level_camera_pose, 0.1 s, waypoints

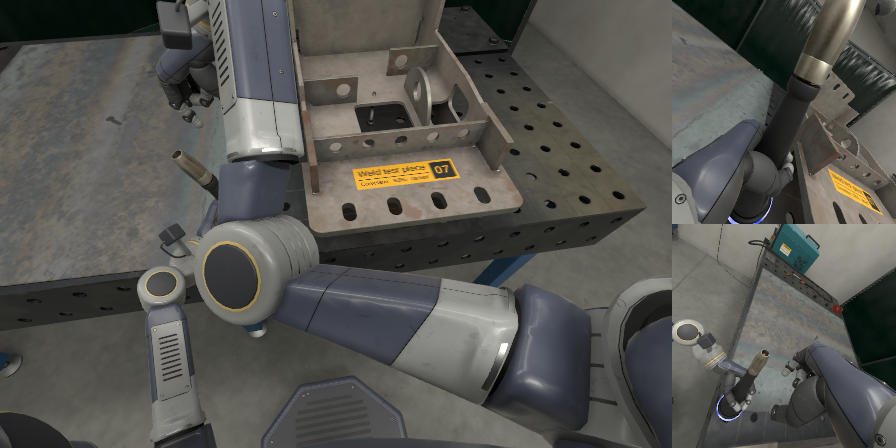R -179 288 373, 9 100 1, -97 8 22, 27, tips 15 18 125, 15 77 125, 6 43 74, -10 40 66, -21 39 59. L -154 500 378, 86 22 47, 48 -1 -88, 0, tips 16 -40 121, 21 -54 123, 5 -55 119, -12 -70 120, -27 -87 110. Head -9 56. Camera 642, 0 83 55, 100 0 0
R455572343509600501403508522027t500500500i500500500m500500500r500500500l500500500 L462625344586522547548499412000t500500500i500500500m500500500r500500500l500500500 E500500

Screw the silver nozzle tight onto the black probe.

R449570341511599502403510521027i500500501l500500499 L461626344586522546547500412000t500477490i500508497m500505497r500506499l500499500
